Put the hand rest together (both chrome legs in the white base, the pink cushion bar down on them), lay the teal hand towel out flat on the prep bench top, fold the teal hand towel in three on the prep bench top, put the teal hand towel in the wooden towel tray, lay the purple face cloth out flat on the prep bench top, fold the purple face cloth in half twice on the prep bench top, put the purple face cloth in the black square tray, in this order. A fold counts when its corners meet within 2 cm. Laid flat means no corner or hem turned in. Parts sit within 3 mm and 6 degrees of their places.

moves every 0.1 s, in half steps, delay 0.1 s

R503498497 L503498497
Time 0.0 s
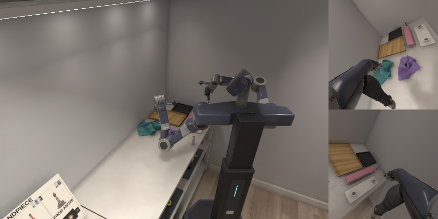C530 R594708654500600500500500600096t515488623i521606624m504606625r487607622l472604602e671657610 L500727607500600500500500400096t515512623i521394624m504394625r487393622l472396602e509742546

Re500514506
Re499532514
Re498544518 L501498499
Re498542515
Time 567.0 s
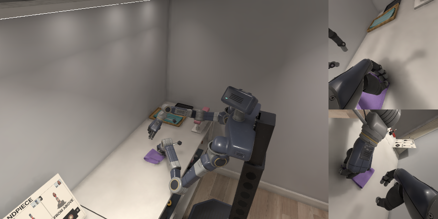C530 R484761593469594515456500410040t515519624i524574625m506574625r490540566l479539560e579736629 L507791573500600500524500403005t515462624i524441625m506442625r490459563l478460557e527763475

L503490497t500501500r500500502
Ll501501502
L503496500
hold
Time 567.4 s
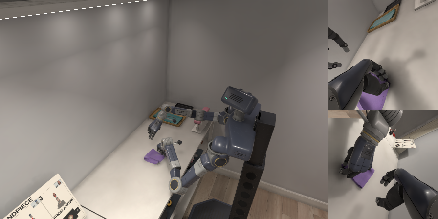C530 R484761593469594515456500410040t515519624i524574625m506574625r490540566l479539560e579736629 L507789573500600500524500403008t515465624i524441625m506441626r490460566l478461559e526762475

hold
L501496499t500502500i500499500m500498500
L501492499t500510500i500490500m500490500
L503490497t500518500i500483500m500483500e492490500
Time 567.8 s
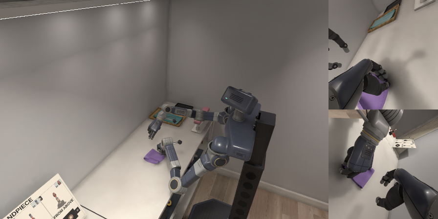C530 R484761593469594515456500410040t515519624i524574625m506574625r490540566l479539560e579736629 L507789573500600500524500403009t515465624i524441625m506441626r490460566l479461560e526762475

L503490497
L503488494
L503482492
L502474487
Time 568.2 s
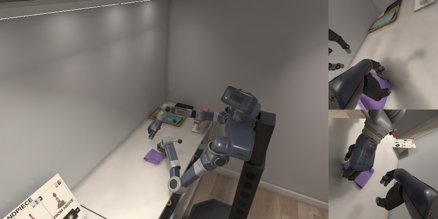C530 R484761593469594515456500410040t515519624i524574625m506574625r490540566l479539560e579735629 L507787573500600500524500403042t515482624i524425625m506425626r490460566l479461560e525761475

L504466483
L502460479
L501460475
L501474483
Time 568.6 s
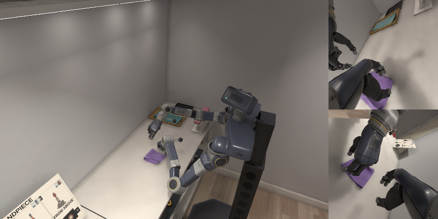C530 R484761593469594515456500410040t515519624i524574625m506574625r490540566l479539560e579735629 L507780569500600501524501403044t515483624i524424625m506424626r490460566l479461560e524759473

hold
hold
hold
hold
Rt500499500i500501500m500501500 L499496490501502501500
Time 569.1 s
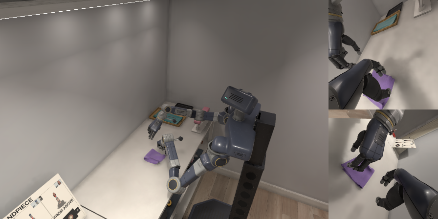C530 R484761593469594515456500410040t515519624i524574625m506574625r490540566l479539560e579735629 L507776567500600500524500403044t515483624i524424625m506424626r490460566l479461560e523758472

L494492481504506502500
R500500497500502500500 L489486467508510500500
R500500497499506499500 L481482452511514501500
R499502496497514500500 L475476439513518502500e520502450
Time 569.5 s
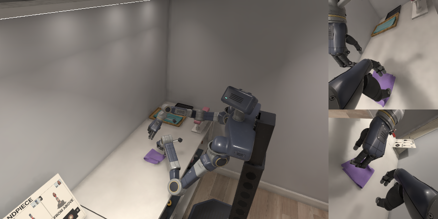C530 R484761593469594515455500410041t515519624i524575625m506575625r490540566l479539560e579735629 L506775563499600504520504402044t515483624i524424625m506424626r490460566l479461560e525759468

R496502493496520498500 L474474432514522501500
R498502489494526497500 L468480432515524502500
R498500489494528497500 L462488432515524502500
R498502491494528497500 L458494433517524501500
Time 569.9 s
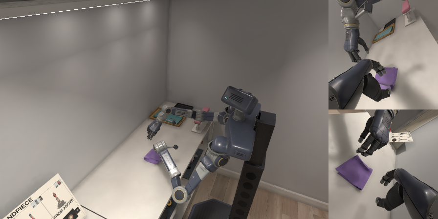C530 R483762591473595516443498418041t515519624i524575625m506575625r490540566l479539560e579736629 L499770550499599515504515401044t515483624i524424625m506424626r490460566l479461560e530761457

R498502491494530497500 L455500433517524501500
R496502490493530495500e494496497 L455504433515522502500
R495502488493530495500 L455504435515522502500
R493502490494530497500 L454506437514524501500e482478489
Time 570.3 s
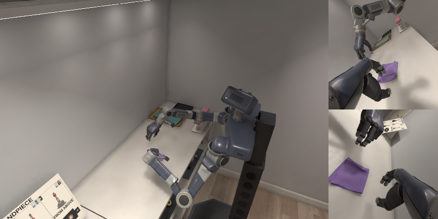C530 R482763589480596517426496433041t515519624i524575625m506575625r490540566l479539560e578736628 L489770535502596528486528405044t515483624i524424625m506424626r490460566l479461560e534761452

R496502490494528497500 L452506438514524501500
R498502491493528498500 L452508435515524502500
R498504491493530498500 L455510435514522504500
R498506491494530497500 L462508443514520504500
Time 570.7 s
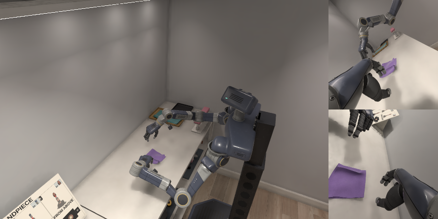C530 R481763587486598516412495452041t515519624i524575625m506575625r490540566l479539560e576736626 L478771521508592539469539413044t515483624i524424625m506424626r490460566l479461560e530756451

R496508490494530497500 L468506453513518502500
R498510489493530495500 L479504468507512502500
R499510490493528495500e485496486 L490502480503508500500
R498510489494528497500 L498500491
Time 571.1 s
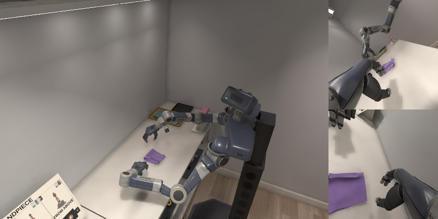C530 R480766585493599514404497474041t515519624i524575625m506575625r490540566l479539560e574737623 L471773511512588546458547422044t515483624i524424625m506424626r490460566l479461560e524750452

R498510489494530497500 L501498499
R501512489494530497500
R502510490494530497500
R501510489494528497500
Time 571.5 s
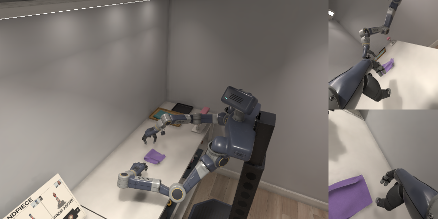C530 R479768582498599510400499496041t515519624i524575625m506575625r490540566l479539560e571737619 L470773509513588546457547423044t515483624i524424625m506424626r490460566l479461560e522749453

R499512487494528497500
R499512487493530495500
R498512489493530495500
R499514490494528497500e484494479
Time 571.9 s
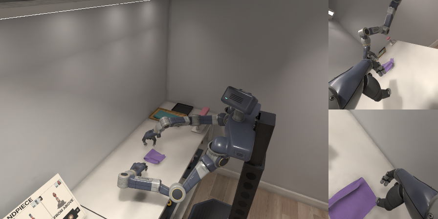C530 R479771579503600505402502519041t515519624i524575625m506575625r490540566l479539560e567738614 L470773509513588546457547423044t515483624i524424625m506424626r490460566l479461560e522749453

R500514492494528497500
R502512493494530497500
R502512493494528497500
R500518494496522498500
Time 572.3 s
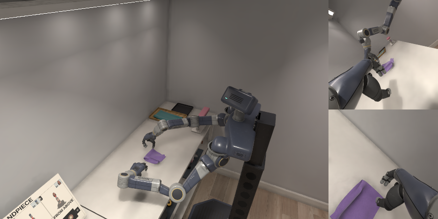C530 R478774577506600499409506540041t515519624i524575625m506575625r490540566l479539560e564737610 L470773509513588546457547423044t515483624i524424625m506424626r490460566l479461560e522749453

R499524493497514500500
R499528493497506500500
R500528497
R501522501
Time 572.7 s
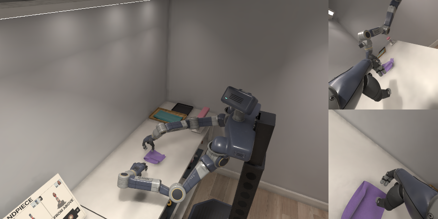C530 R478780575507600496414508551041t515519624i524575625m506575625r490540566l479539560e563739606 L470773509513588546457547423044t515483624i524424625m506424626r490460566l479461560e522749453

R501512501
hold
hold
hold
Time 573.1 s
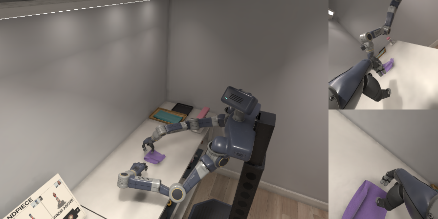C530 R477783575507600496414508551041t515519624i524575625m506575625r490540566l479539560e564740605 L470773509513588546457547423044t515483624i524424625m506424626r490460566l479461560e522749453

hold
hold
R504498502 L504498502
hold
L504498502
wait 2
R503504503
R503512503
R504526502
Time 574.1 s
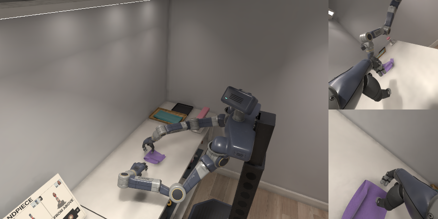C530 R477783575507600496414508550041t515519624i524575625m506575625r490540566l479539560e564741606 L470773509513588546457547423044t515483624i524424625m506424626r490460566l479461560e523749453

R503534500
R501530499
R500520500
hold
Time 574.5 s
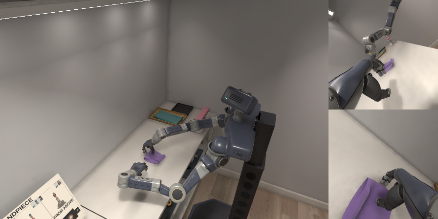C530 R477790575507600496414509551041t515519624i524575625m506575625r490540566l479539560e565744605 L470773510513588546457547423044t515483624i524424625m506424626r490460566l479461560e523749453

R503502500
hold
Ri500502500
Rt500504500i500497500m500497500
R507502499t500505500i500496500m500496500
R510500496t500505500m500496500
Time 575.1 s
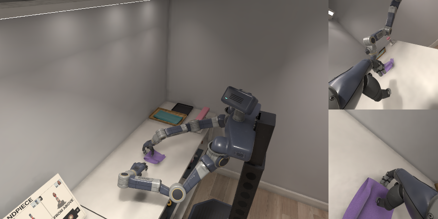C530 R477791575507600496414508551038t515520624i524574625m506574625r490540566l479539560e565744604 L470773510513588546457547423044t515483624i524424625m506424626r490460566l479461560e523749453

R512500495t500504500i500496500m500496500
R510500496t500504500i500496500m500496500e499494501
R510500499i500496500m500496500
R510500499t500501500i500500501m500499500
